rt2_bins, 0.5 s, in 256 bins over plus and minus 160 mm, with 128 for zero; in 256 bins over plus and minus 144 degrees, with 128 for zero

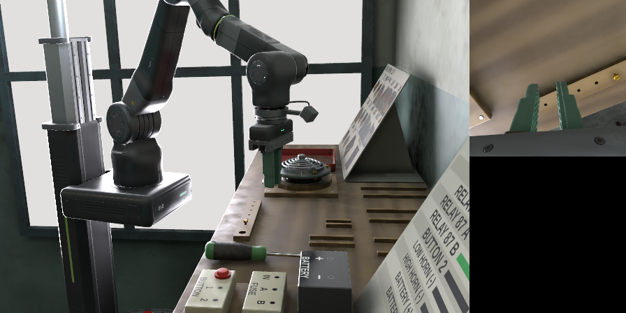R 560 -262 77, 0 0 -100, -15 -99 0, 19. Base. Camera 893 -1253 378, -38 90 -23, 93 38 -4

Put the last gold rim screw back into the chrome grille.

0 106 59 108 128 128 146 212 128 128 128
